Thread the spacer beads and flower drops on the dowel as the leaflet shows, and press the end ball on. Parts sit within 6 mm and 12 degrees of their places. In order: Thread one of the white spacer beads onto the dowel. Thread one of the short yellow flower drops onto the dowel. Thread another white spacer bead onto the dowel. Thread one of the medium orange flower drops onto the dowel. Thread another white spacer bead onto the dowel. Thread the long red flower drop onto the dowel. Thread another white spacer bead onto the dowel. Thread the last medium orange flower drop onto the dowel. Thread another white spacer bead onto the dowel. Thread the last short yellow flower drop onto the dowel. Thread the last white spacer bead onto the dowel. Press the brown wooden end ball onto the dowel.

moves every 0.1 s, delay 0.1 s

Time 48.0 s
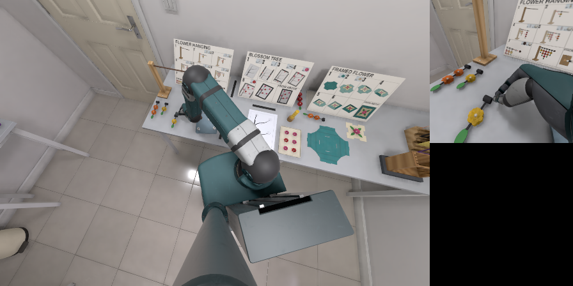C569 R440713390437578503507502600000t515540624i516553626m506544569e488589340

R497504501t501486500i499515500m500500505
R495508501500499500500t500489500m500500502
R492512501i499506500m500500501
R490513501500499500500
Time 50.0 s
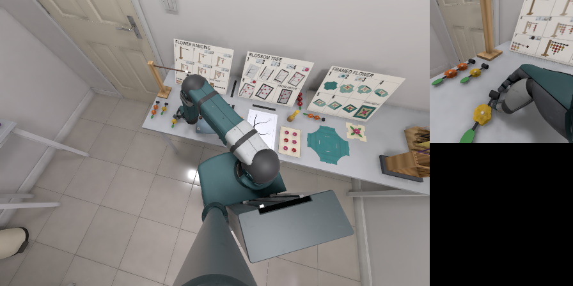C569 R434721391437578501504502600012t515528625i515566626m506544574e485598340

Rt500505500i501493500
Rt500505500i501494500
R500500500t500502499i500497499
Rt501506498i501494497m500500499
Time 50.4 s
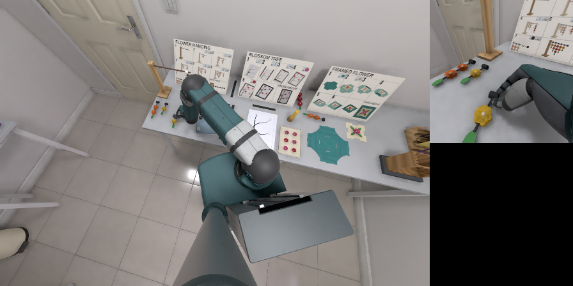C569 R434721391437578501504502600006t515532625i516561627m506544574e485598340

Rt501510497i502490496m500500497
Rt501510497
Rt501510497m500500497
Rm500500497
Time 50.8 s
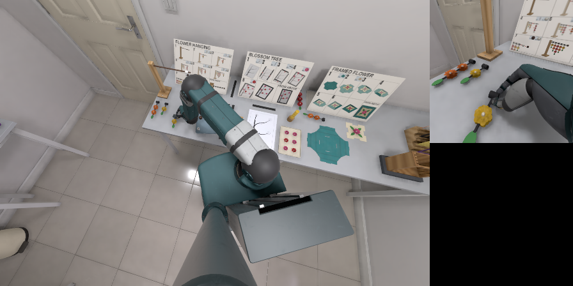C569 R434721391437578501504502600004t515532624i516560625m506544571e485598340

Rm500500497
Rm500500497
hold
Rm500500497
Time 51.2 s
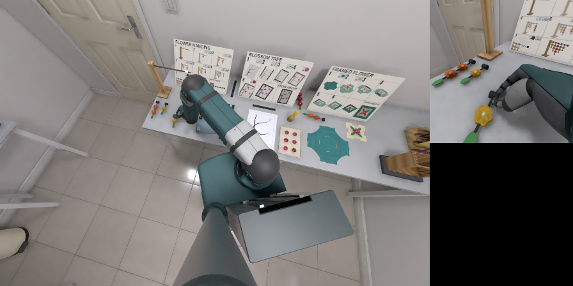C569 R434721391437578501504502600004t515533624i516560625m506544568e485598340

hold
hold
Rm500500497
hold
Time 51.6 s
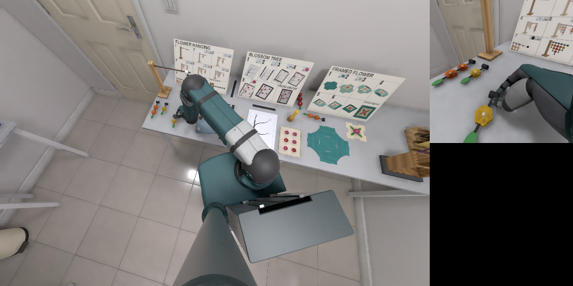C569 R434721391437578501504502600004t515533624i516560625m506544565e485598340

hold
hold
R500495500
R500488500
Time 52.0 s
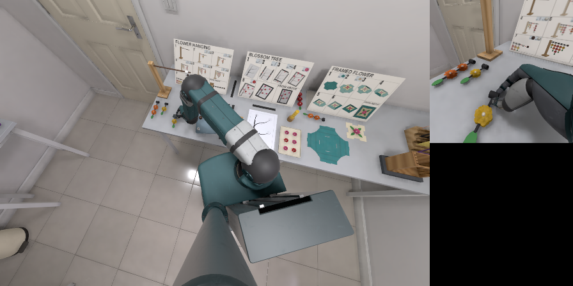C569 R434720391437578501504502600004t515533624i516560625m506544563e485597340

R501478501501500500500
R505469502504499501500
R516462506511499501500
R527459509518498502500
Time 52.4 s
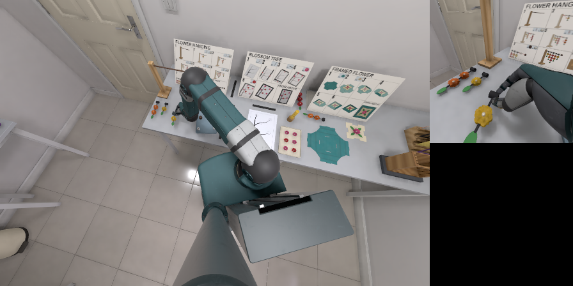C569 R437708392437577507503494600004t515533624i516560625m506544563e488587340

R534461512524499502500
R538463514528500501500
R541464515530501499500
R541465515531503498500
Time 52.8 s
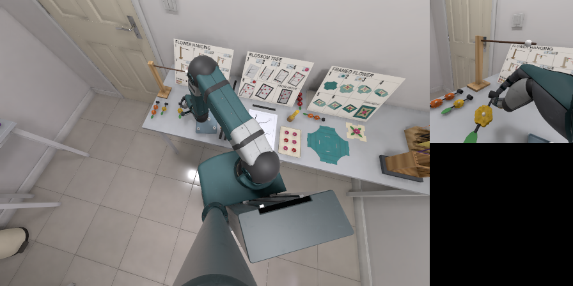C569 R451693398436570531502461592004t515533624i516560625m506544563e493582342

R542465516531505497500
R541466516531507496500
R540466518532508495500t502509497m500501500
R538468522532510494500
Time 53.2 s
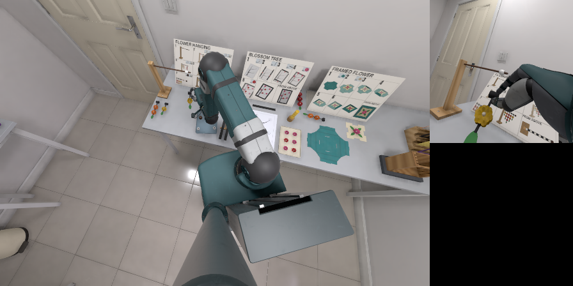C569 R468677406444552564505425566004t515533624i516560625m506544563e502583347

R533472530531511493500
R526477536529511493500
R508484534523508495500
R492490527515504497500
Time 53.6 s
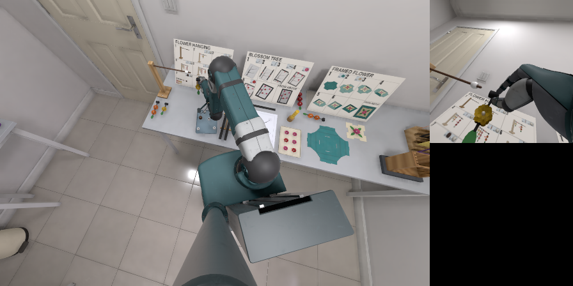C569 R481664419460524588503404528004t516533624i516560625m506545563e509590352

R486495516507500499500
R488498507502499500500
R494500502
R498500501
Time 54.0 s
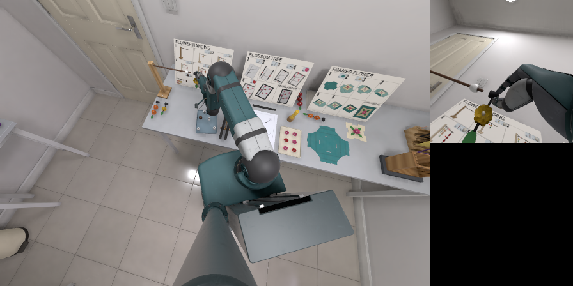C569 R476662426461516590501402518004t516533624i516560625m506545563e508596353

R500500500500500500500
hold
hold
hold
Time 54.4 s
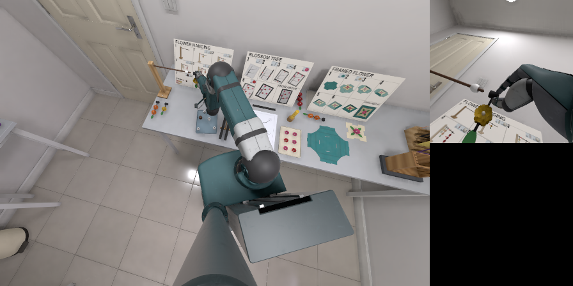C569 R476662426461516590501402518004t516533624i516560625m506545563e508596353

hold
hold
hold
hold
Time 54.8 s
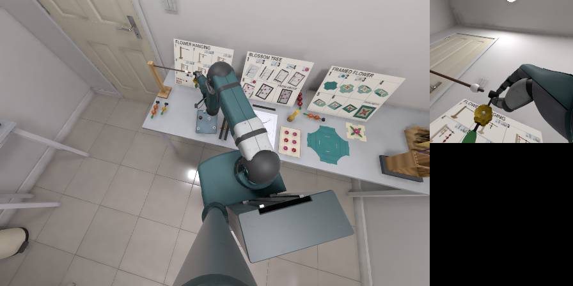C569 R476662426460516590501402518004t516533624i516560625m506545563e508596353

hold
hold
hold
hold
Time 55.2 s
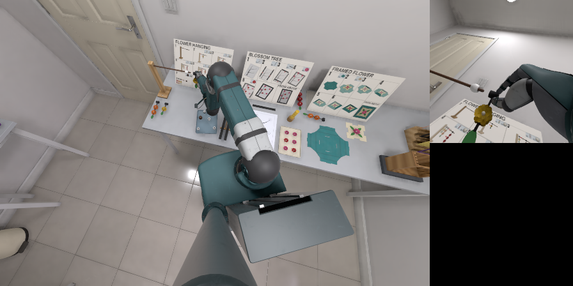C569 R476662426460516590501402518004t516533624i516560625m506545563e508596353

hold
hold
hold
hold
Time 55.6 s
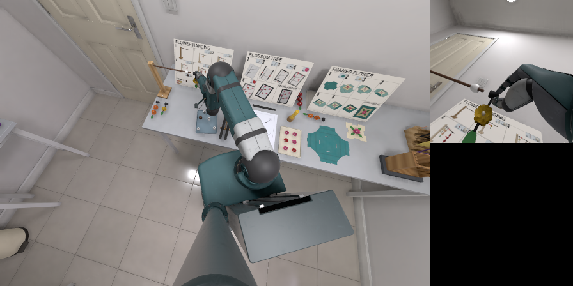C569 R476662426460516590501402518004t516533624i516560625m506545563e508596353

hold
hold
hold
hold
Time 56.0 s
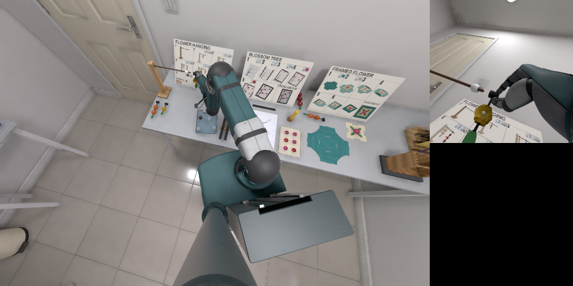C569 R476662426460516590501402518004t516533624i516560625m506545563e508596353

hold
hold
hold
hold
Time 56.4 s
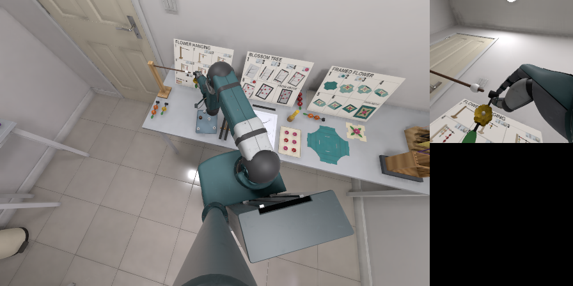C569 R476662426460516590501402518004t516533624i516560625m506545563e508596353

hold
R496500501
R492500502501499500500
R491500502
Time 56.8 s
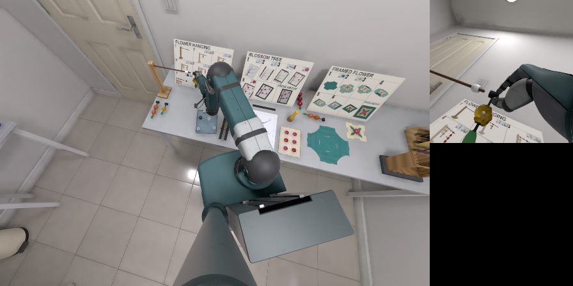C569 R474662426460516590501402518004t516533624i516560625m506545563e507596353

R492500502501499500500
R493500502500499500500
R493500502
R492499502500499500500
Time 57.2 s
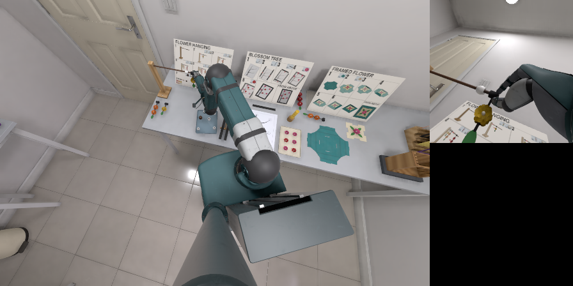C569 R471662427459516590501402517004t516533624i516560625m506545563e506597352

R491499502500499500500
R489500503500498500500
R488500503
R488500503500498500500
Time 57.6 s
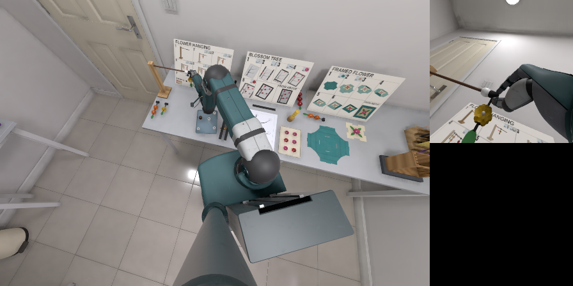C569 R467662428457515589500401517004t516533624i516560625m506545563e504598352

R489500503
hold
hold
hold
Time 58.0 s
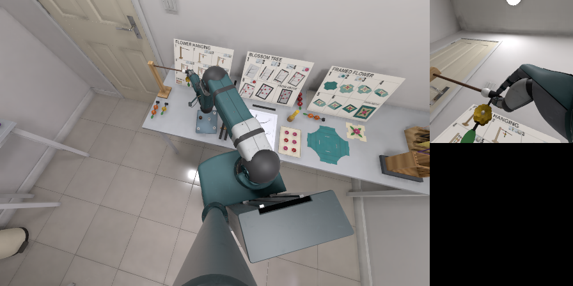C569 R464662429456515588500401517004t516533624i516560625m506545563e503599351

Rt500504499i500495499
Rt499500500i500500501
Rt500498500i500502500
R502500500t500496500i500504499
R506500499500501500500t500493500i500507499m500500502
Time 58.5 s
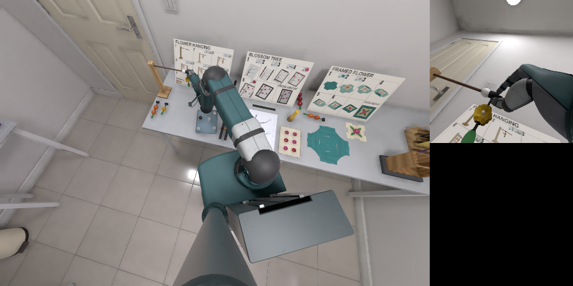C569 R464662429456515588500401517006t516532624i516561626m506545563e503599351

R511501497499501500500t499493500i499507499m500498506
R520504491496501501500t499497500i499504500m500500506
R528509483490501502500m500500506
R531517474481499505500m500500506
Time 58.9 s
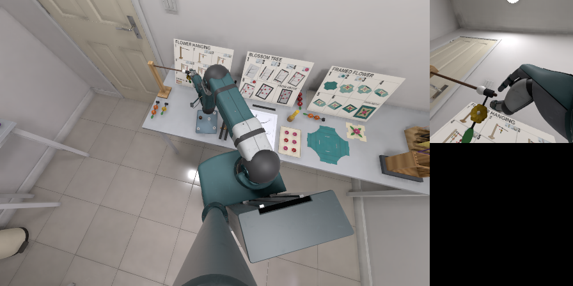C569 R470663426457519588501402522016t516525624i515568625m506544568e506595352

R531525465473498508500m500499504
R530530461469498509500m500499503
R530532460467500510500
R530533460467503511500
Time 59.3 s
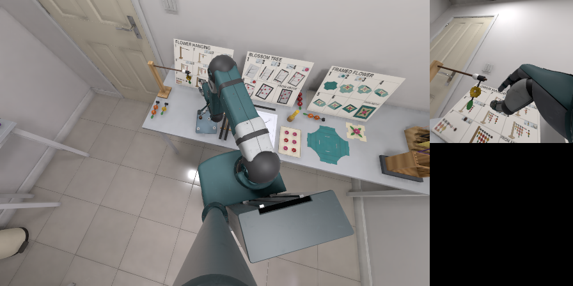C569 R483675410451546574511419558015t515526624i515569625m507543573e511586352

R530533460467505512500
R530533460467507512500
R530534459468509511500
R529535460469511511500
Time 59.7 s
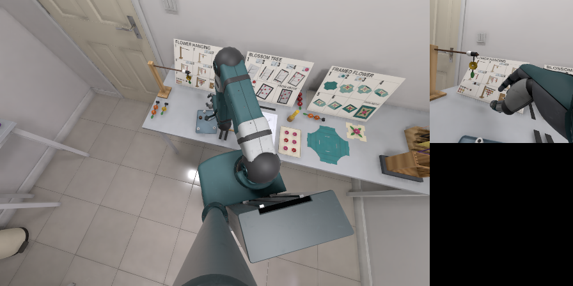C569 R493689394446565554526453584015t515526624i515568625m507543574e514582352

R525536464470512510500
R512536478477509507500
R498535491486504504500
R492526499493500502500
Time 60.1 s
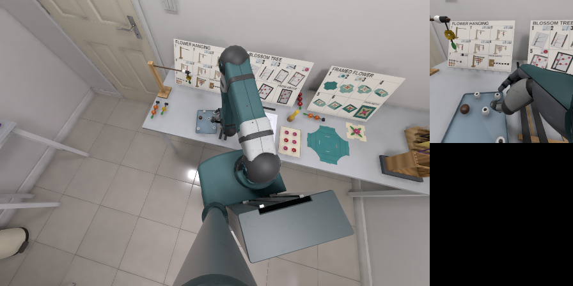C569 R502704379442574534544494590015t515526624i515569625m507543574e518583353

R493515503
R496506503
hold
hold
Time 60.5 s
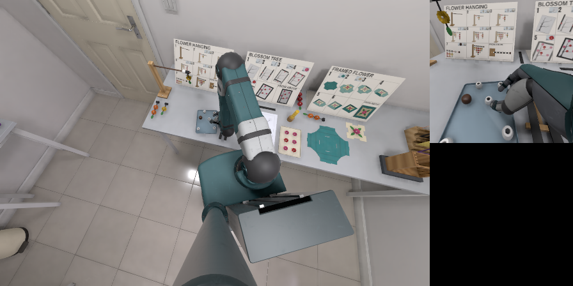C569 R499712379441575529544500590015t515526624i515569625m507543574e515588354

hold
R499501500
R497504502500499500500
R494508504
R492512505500498499500
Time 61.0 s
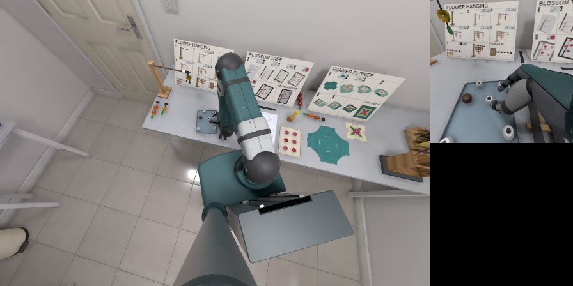C569 R499713380441575529544500590015t515526624i515569625m507543574e515589354

R491513504500498499500
R491513504500498500500
R493509504
R495506502500499500500
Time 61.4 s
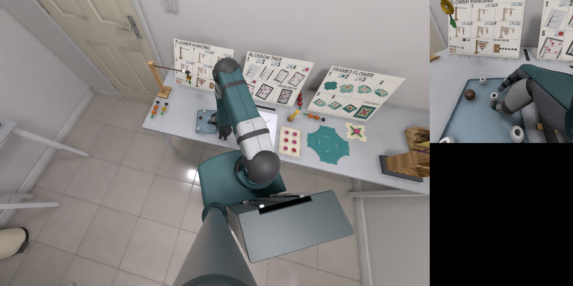C569 R495719382440575527541500591015t515526624i515569625m507543574e512595354

hold
hold
hold
R499500500t500504500i500496500
R498501500
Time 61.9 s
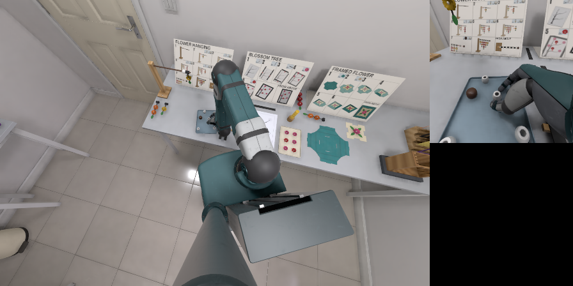C569 R493720382440575526540500592014t515526624i515568625m507543574e512595354

Ri500496500
Rt500503500i500496500
R500500500500500500500i500496500
Rt499500500i500498500
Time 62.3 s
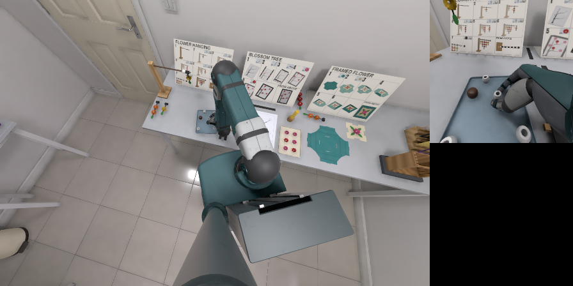C569 R493720382440575526540500592009t516530624i515564625m507543574e512596354

Rt500502499i501497499
Rt500504499i501496499m500500497
Rt500505499i500495499
Rm500500497
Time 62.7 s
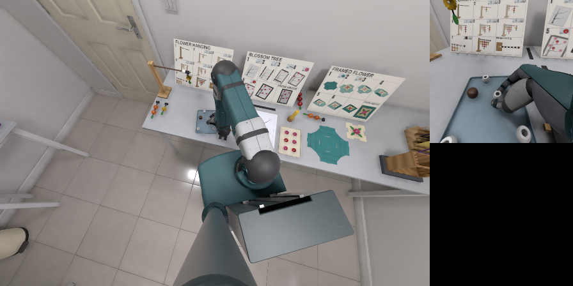C569 R493720382440575526540500592008t515530624i516563625m507543572e512596354

R500499500m500500497
R500494500m500500497
R500487501t501505499m500500497
R500476504500503504500
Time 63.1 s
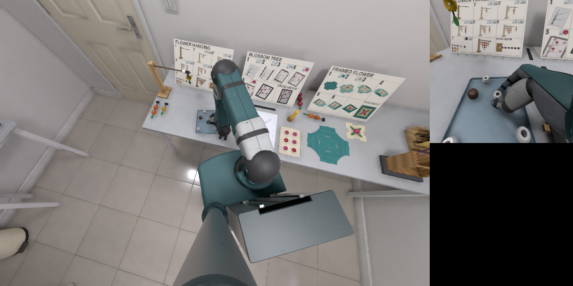C569 R493717382440575526540500592008t515530624i515562625m507543568e512593353

R499468509499508510500m500501498
R496464519498515521500
R493463528497520530500
R492464532496522535500
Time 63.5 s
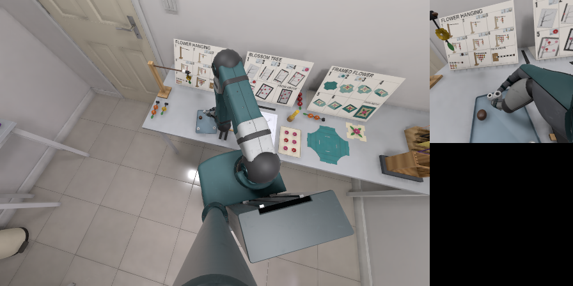C569 R492704388429561536553512584008t516530624i515562626m507544567e513584352

R492465533496522537500
R492464534496521539500
R491464535496519539500
R491465534495518540500
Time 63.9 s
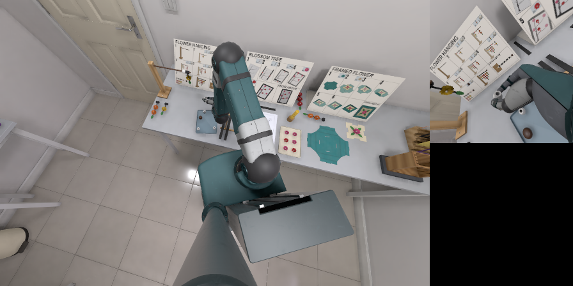C569 R487685406421515560558554562008t516530624i515563626m507544567e512576349

R490464534495517540500
R489463534495515540500
R488464533494513539500
R481473527495508530500
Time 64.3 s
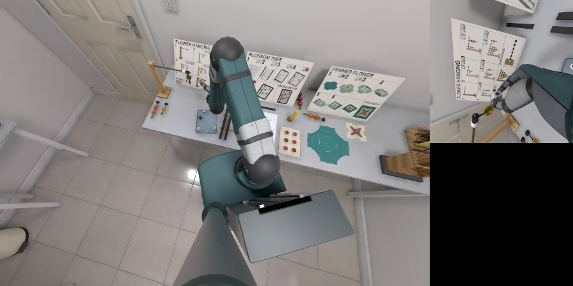C569 R483668421439478576527585546008t516530624i515563626m507544567e511571346

R475483521497503520500
R478492513498500510500
R485497506
R493499501
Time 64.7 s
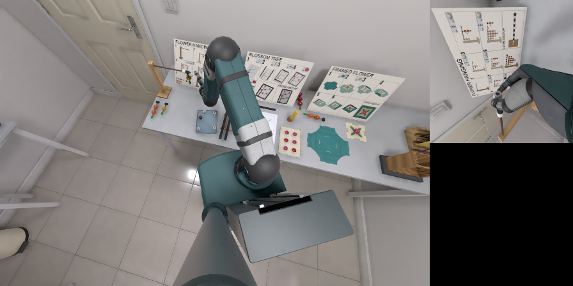C569 R475663427446470578512590543008t516530624i515563626m507544567e508570345

R498500500500500500500
R499500500500500500500
hold
hold
hold
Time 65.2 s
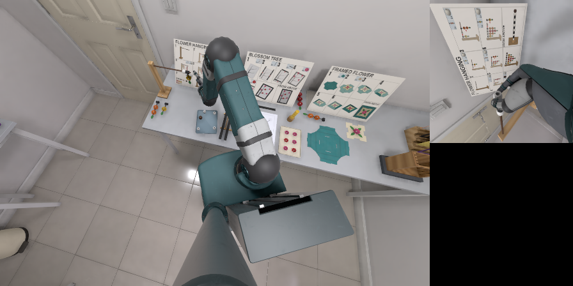C569 R474663428445470578511590543008t516530624i515563626m507544567e507571345

R497501501503499499500
R493501502507498497500
R491501502506498498500
R492501502504498499500
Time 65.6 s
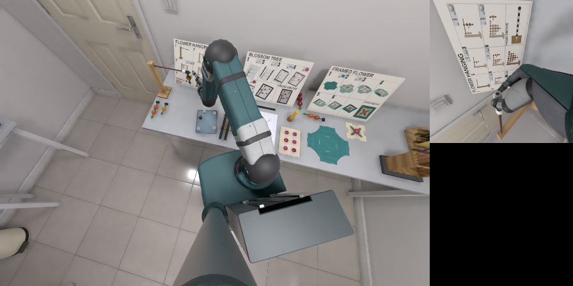C569 R471663428443466575512586549008t516530624i515563626m507544567e506574345

R493501502
R493500502
R492500502500499500500
R491500502
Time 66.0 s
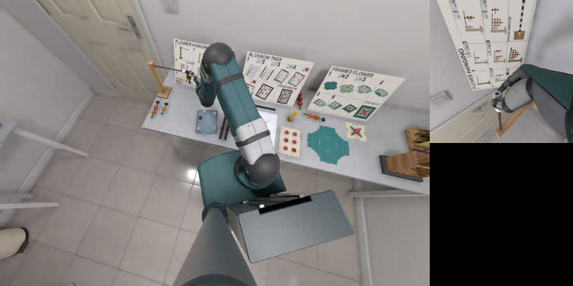C569 R468663429441465573512585551008t516530624i515562626m507544567e505575346

R490500503500499500500
R488500504500498500500
R488500504
R489500503
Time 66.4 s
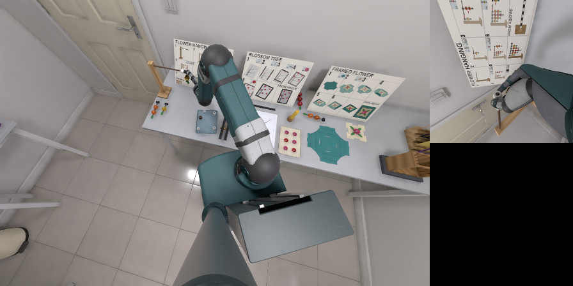C569 R463663430440465572511585551008t516530624i515562625m507544567e504576346

R494500502500499500500
hold
R500500500
hold
hold
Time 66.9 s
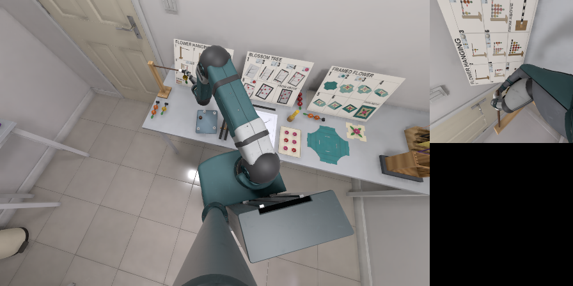C569 R461663431439465571510585551008t516530624i515562625m507544566e503577345

Rt500502499i501498499
Rt500499500i500499500
R501500500t500498500i500502500
R502500500t500496500i499504500
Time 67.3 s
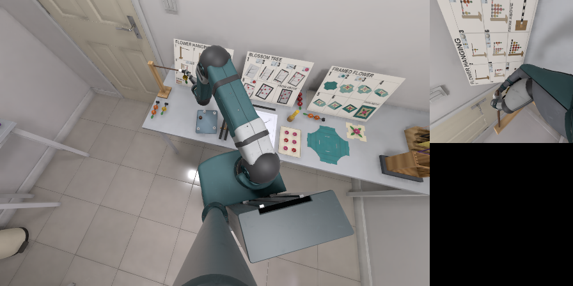C569 R461663431439465571510585551010t516528624i515563625m507544566e503577345

R506499499500501500500i499505500
R512500497t500498500i500505500m500500501
R523500493500503499500i500503500m500500502
R535500490500504497500
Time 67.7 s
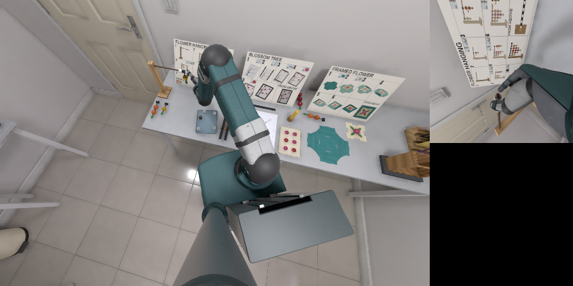C569 R465663430440465572511585551016t515525624i515568625m507544567e504576345

R548502486501505493500m500500502
R557503484502506489500m500500502
R561504484501507487500
R561504484501507487500m499500502
